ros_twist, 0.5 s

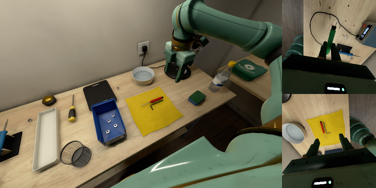R 389 -311 251, 0 0 -100, -100 0 0, 65. L 355 564 183, 1 0 -100, 100 9 1, 15. Base. Head -25 50. Camera 115 -33 555, 58 -27 -77, -42 -91 0

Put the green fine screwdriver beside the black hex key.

right_twist: {linear: {x: 0.000, y: 0.000, z: 0.000}, angular: {x: 0.00, y: 0.00, z: 0.00}}
right_gripper: {position: 0.065}
left_twist: {linear: {x: 0.000, y: 0.001, z: 0.000}, angular: {x: 0.00, y: 0.00, z: 0.00}}
left_gripper: {position: 0.009}
cmd_vel: {linear: {x: 0.000, y: -0.100}, angular: {z: 0.000}}
head: {pan: 0.00, tilt: 0.00}
